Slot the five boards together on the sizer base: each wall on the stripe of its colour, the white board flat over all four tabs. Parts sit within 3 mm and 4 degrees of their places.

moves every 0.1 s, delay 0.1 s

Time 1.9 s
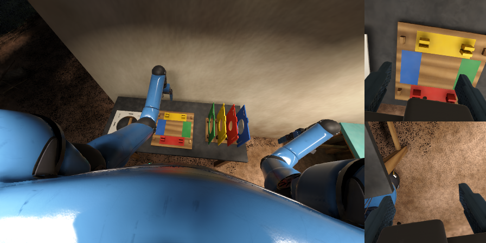C562 R664684310500600500599500486094e596636269 L467677392500600500599500486094e455631313

hold
B498504503
B494514512
B489525521
B487532525
B487530524
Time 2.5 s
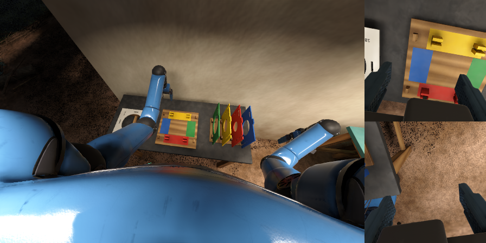C562 R662685309499600500599501486094e596636268 L466677391499600500599501486094e455631314

L495500499 B491522518
hold
hold
hold
hold
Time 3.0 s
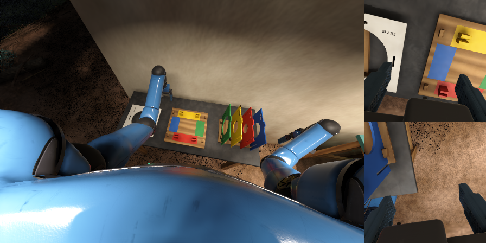C562 R664683310500600500599500486094e597636269 L468677392500600500599500486094e456631314

hold
hold
hold
hold
R503502500
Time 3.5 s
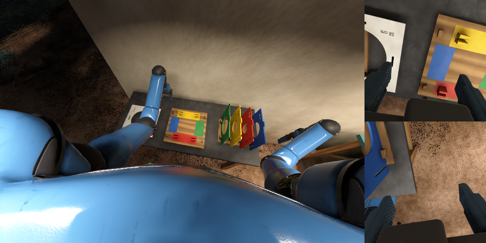C562 R665683310500600500599500486094e598636269 L468677392500600500599500486094e458631314

hold
R499502502501500500460 L501502499500500500482 B500500500
R483497508504500499460 L489512492502500500500
R467494516507501499460 L477523485504501499500
R458492520510501499500 L472530480505502499500
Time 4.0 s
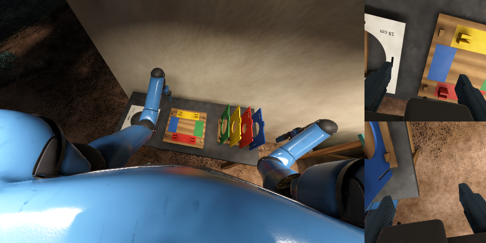C562 R658684312501600504599500486087e592637267 L464681389500600502599501486094e453633311

R456493522511501499460 L472532478505502499500
R457496523511501499470 L474533478505501500500
R458498524511501499500 L475533479505501500500
R457498525511501499500 L475533479505501500500
R456496525512501499500 L474532480505501499500
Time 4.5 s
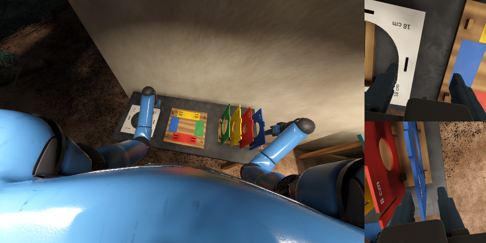C562 R635681325504597524599500484036e576645262 L449699378502599511599500483076e448643293

R455495524512501498500 L476528482505501499500
R455496523512501498500 L481522485504501500500
R456497523511501499500 L490512492
R459497523511500499500 L498503498500500500500
R465497520510500499500
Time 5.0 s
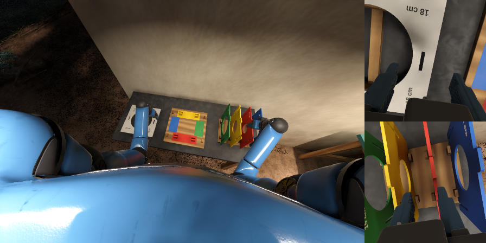C562 R611678339508589544598500482036e562650253 L441711371503598517598500482076e446647281

R472498515508500499500
R484499509 L500500500
hold
hold
hold
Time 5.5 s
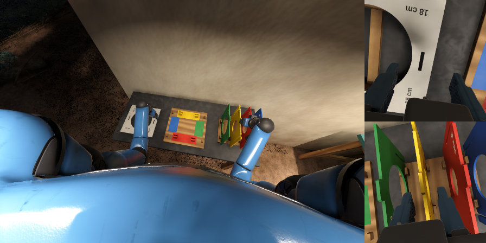C562 R601678344509585552598500482036e557650248 L440711371503599517598500482076e445647281

hold
R501502501
R500513508500501500500
R499524516501501499500
R500529518
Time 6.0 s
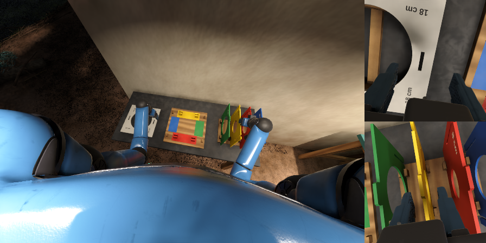C562 R601682347510585552598500481036e557650248 L440711371503599517598500482076e445647281

R502528516500500500500
R503523514
R502518511
R501510506
hold
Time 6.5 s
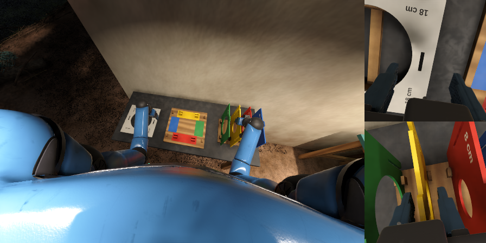C562 R602695354510585552598500481036e559650253 L440711371503599517598500482076e445647281

hold
R499500499500500500464
hold
hold
hold
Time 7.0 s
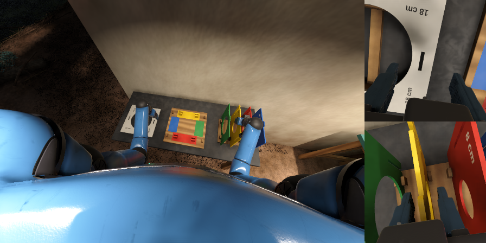C562 R602695355510585552598500481030e559650253 L440711371503599517598500482076e445647281

hold
hold
R500497500
R500486500
R501473500
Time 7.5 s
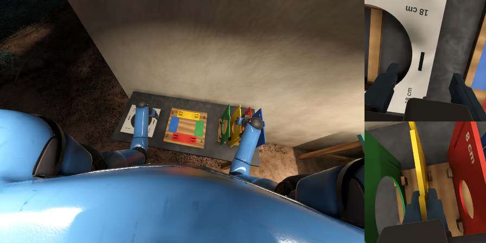C562 R602694354510585552598500481010e559650253 L440711371503599517598500482076e445647281

R501461500
R500455499
R499452500
R500452501
R500452501
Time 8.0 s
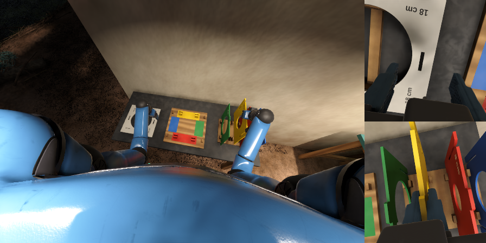C562 R602671354510585552598500481010e561649256 L440711371503599517598500482076e445647281

R500452500
R500452500
R500452500
R500456500
R500464500
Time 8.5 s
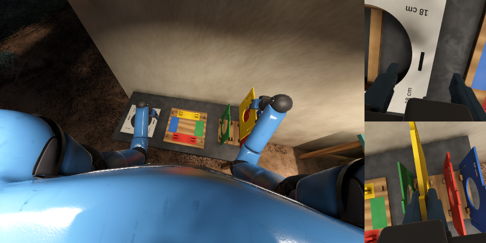C562 R602646354510585552598500481010e566646267 L440711371503599517598500482076e445647281

R500479500
hold
hold
hold
R486496506500494500500
R471494512500488500500
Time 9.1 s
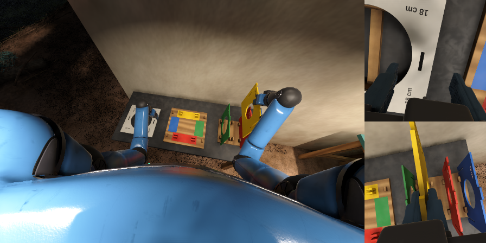C562 R602638354510585552598500481010e569644273 L440711371503599517598500482076e445647281

R462493515500484500500
R458494517500482500500
R457496517500482500500
R458499516500482500500
R458503516500482500500
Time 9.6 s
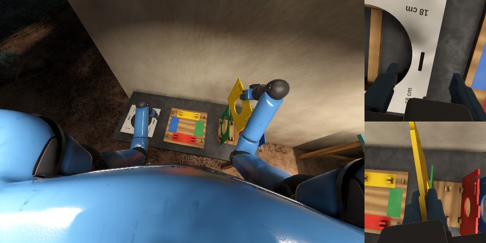C562 R582636363495585553599500510010e566642278 L440711371503599517598500482076e445647281

R458506516500482500500
R458509515500482500500
R459512515500482500500
R460516515500482501500
R461519515500482501500
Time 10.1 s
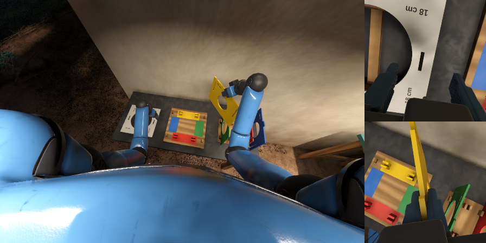C562 R559640372477585547590500544010e561641283 L440711371503599517598500482076e445647281

R462522515501482500500
R463524514501482500500
R463525514500482500500
R463526514500482500500
R464528513500482500500
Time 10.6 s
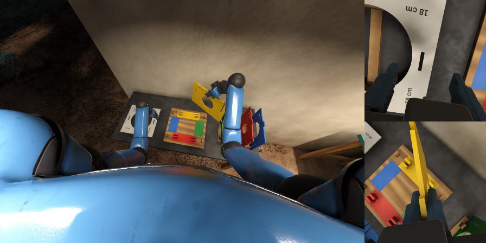C562 R537653380462585537569500572010e556639287 L440711371503599517598500482076e445647281

R465529513500482500500
R466529513500482500500
R469529512500483500500
R473529510500483500500
R477528508501483500500
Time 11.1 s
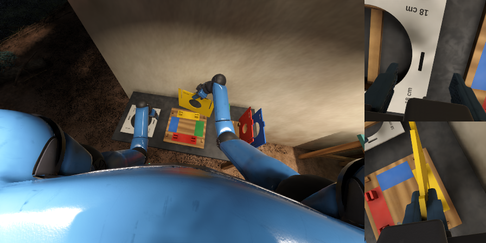C562 R518670388451585521541501591010e551633297 L440711371503599517598500482076e445647281

R484523505501486500500
R490517503500490499500
R496509501500494499500
hold
hold
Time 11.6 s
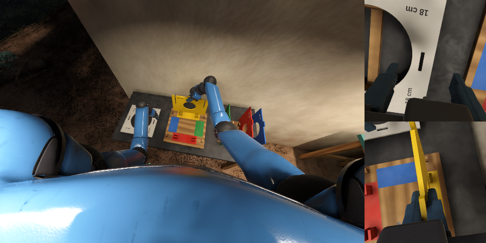C562 R509681390448585510518500598010e548625305 L440711371503599517598500482076e445647281

hold
R501504500
R500508501500501501500
R500509501
R501510500
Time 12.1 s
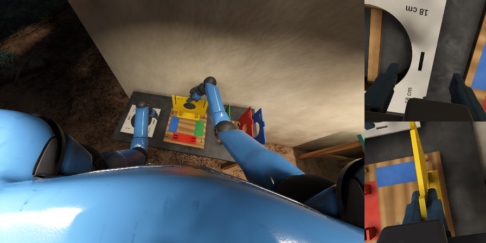C562 R509683391448585510519500598010e548625306 L440711371503599517598500482076e445647281

R501510499
R500510499
R500512500
R500513500
R500511500
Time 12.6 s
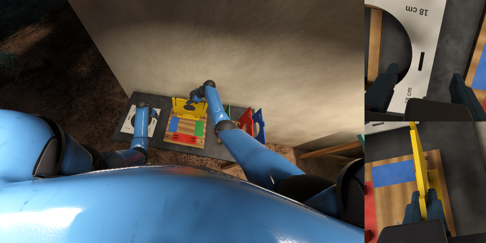C562 R510689391447585510519500598010e548624307 L440711371503599517598500482076e445647281

R500509500
R500505500
hold
hold
R500501500500500500526
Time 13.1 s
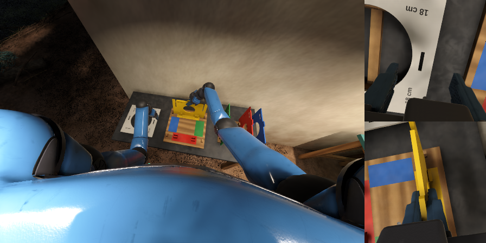C562 R510693391448585510519500598010e548623308 L440711371503599517598500482076e445647281

hold
hold
hold
R500500500
hold
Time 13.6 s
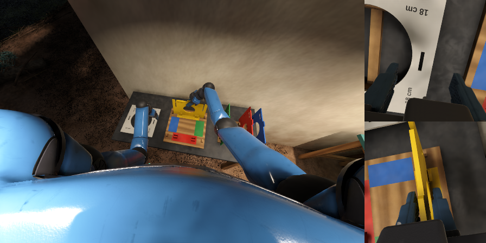C562 R510694391448585510519500598030e548623308 L440711371503599517598500482076e445647281

hold
hold
R502490499
R506474499500499500500
R512465498500501500500
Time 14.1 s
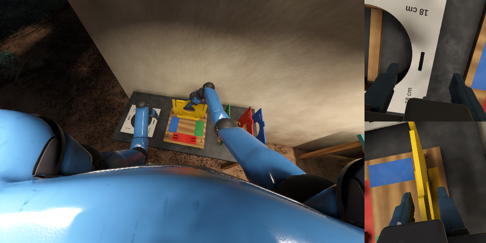C562 R510692391448585510519500598036e548624307 L440711371503599517598500482076e445647281

R518463496500506500500
R522472493500512500500
R524485491499516500500
R528493488499517500500
R535495485500518499500
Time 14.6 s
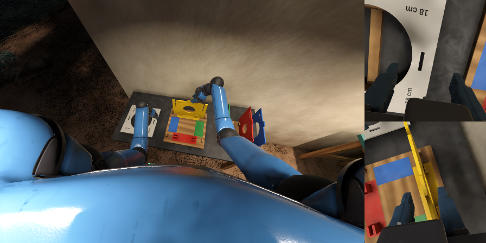C562 R520676388450585518534500594036e552632298 L440711371503599517598500482076e445647281

R539496483500518499500
R541497481499518500500
R542498480499518500500
R544499479500518500500
R544500478500518500500
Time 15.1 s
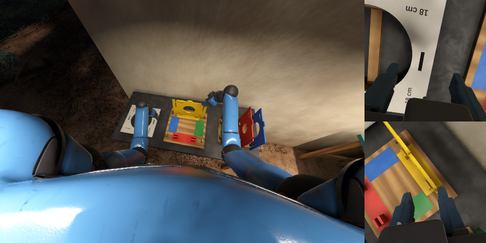C562 R541674378460585533564500577036e558642281 L440711371503599517598500482076e445647281

R544500478499518499500
R545500478499518499500
R546500478500518500500
R546501478500518500500
R546501477499519499500
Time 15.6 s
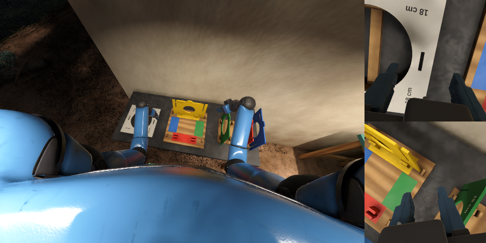C562 R566674366474585545586500550036e561647266 L440711371503599517598500482076e445647281

R546501477499519499500
R546501477499518499500
R547501478499518500500
R547502477500518500500
R546503478500518499500
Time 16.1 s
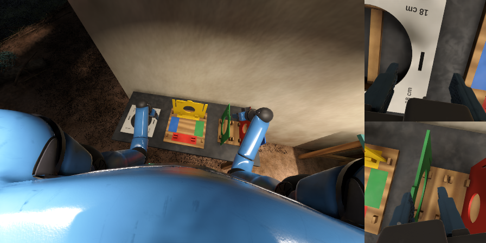C562 R592674353491586550599500517036e561649257 L440711371503599517598500482076e445647281

R546505478499518499500
R543505480499517500500
R536506484500515500500
R525505489500510499500
R511502495499504499500
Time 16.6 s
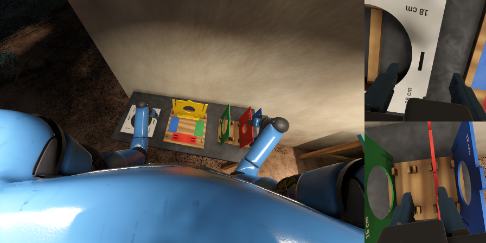C562 R615677342507586550599501485036e563649254 L440711371503599517598500482076e445647281

hold
hold
hold
hold
R501513508
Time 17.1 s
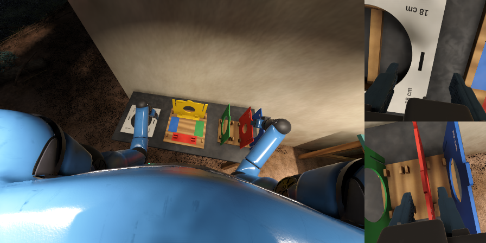C562 R618678341510587549598500481036e563649254 L440711371503599517598500482076e445647281

R503527516
R503530518500500501500
R503528516
R503524513
R502518510
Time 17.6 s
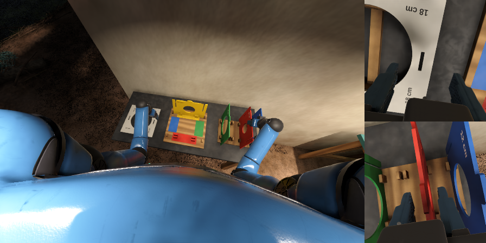C562 R620690348509587549598501481036e565649257 L440711371503599517598500482076e445647281

R501510505
hold
hold
R500499500500500500464
hold
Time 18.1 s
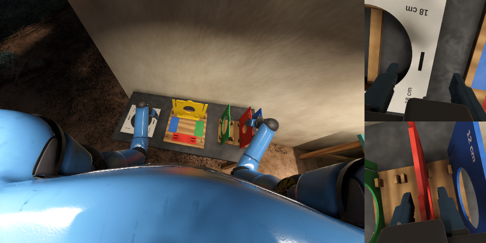C562 R620695351509587549598500481036e566648259 L440711371503599517598500482076e445647281

R500500500
hold
hold
hold
R500497499
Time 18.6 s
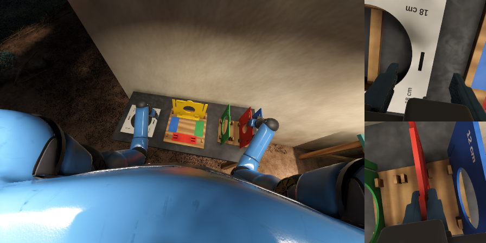C562 R620695351509587549598500481010e566648259 L440711371503599517598500482076e445647281

R500486500
R500473500
R500462500
R500455500
R500452500
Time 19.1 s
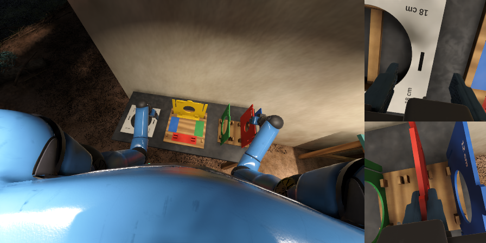C562 R620685350509587549598500481010e567648260 L440711371503599517598500482076e445647281

R500451500
R500451500
R501452501
R500452500
R500452500
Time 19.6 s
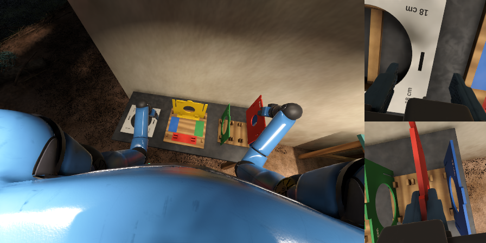C562 R620658350509587549598500481010e572645266 L440711371503599517598500482076e445647281

R500457500
R500464500
R500479500
R501492500
hold
